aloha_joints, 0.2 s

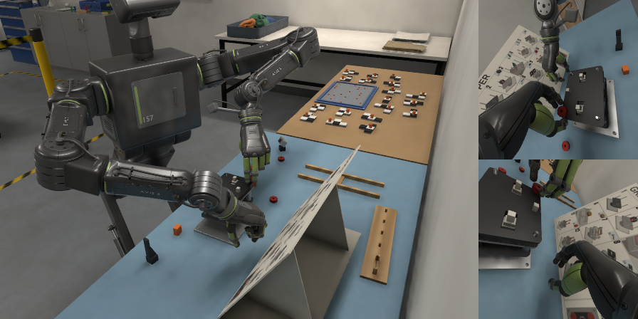R joints 87 25 -100 79 114 -48 -42, 518 -12 58, 0 0 -100, 11 99 0, 31, tips 15 24 125, 24 70 125, 6 69 125, -10 40 66, -21 39 59. L joints 116 48 -118 136 60 -53 69, 389 106 139, 0 1 -100, -86 51 0, 29, tips 15 -25 124, 23 -69 125, 6 -69 126, -10 -40 66, -21 -39 60. Torso joints 375. Base. Camera 1053 -429 673, -69 52 -50, 61 79 -2
[2.021, 0.842, -2.063, 2.366, 1.045, -0.933, 1.198, 0.30, 0.015, -0.025, 0.124, 0.023, -0.069, 0.125, 0.006, -0.069, 0.126, -0.010, -0.040, 0.066, -0.021, -0.039, 0.060, 1.521, 0.442, -1.750, 1.375, 1.985, -0.836, -0.725, 0.32, 0.015, 0.024, 0.125, 0.024, 0.070, 0.125, 0.006, 0.069, 0.125, -0.010, 0.040, 0.066, -0.021, 0.039, 0.059, 0.375, 0.000, 0.000, 0.000]

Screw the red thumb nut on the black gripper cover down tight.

[1.995, 0.693, -2.008, 2.394, 1.000, -1.257, 1.711, 0.30, 0.015, -0.025, 0.124, 0.023, -0.069, 0.125, 0.006, -0.068, 0.126, -0.010, -0.040, 0.066, -0.021, -0.039, 0.060, 1.521, 0.443, -1.749, 1.375, 1.985, -0.836, -0.725, 0.32, 0.015, 0.024, 0.125, 0.024, 0.070, 0.125, 0.006, 0.069, 0.125, -0.010, 0.040, 0.066, -0.021, 0.039, 0.059, 0.375, 0.000, 0.000, 0.000]
